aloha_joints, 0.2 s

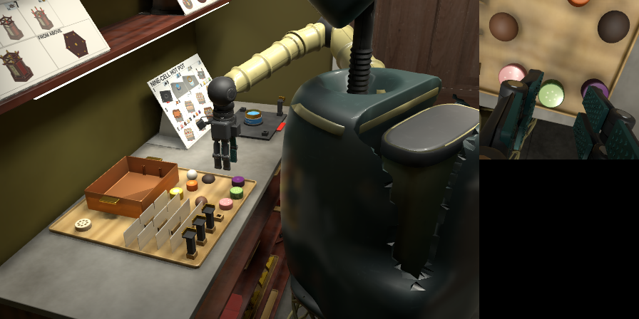R joints 107 35 75 129 -82 -78 65, 526 -23 132, 0 0 -100, 45 -89 0, 43. Torso joints 655. Base. Camera -477 794 828, 66 -58 -47, -67 -74 -3
[1.867, 0.612, 1.308, 2.252, -1.436, -1.356, 1.127, 0.39, 0.655, 0.000, 0.000, 0.000]

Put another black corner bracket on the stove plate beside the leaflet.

[1.861, 0.519, 1.335, 2.266, -1.429, -1.341, 1.234, 0.39, 0.655, 0.000, 0.000, 0.000]
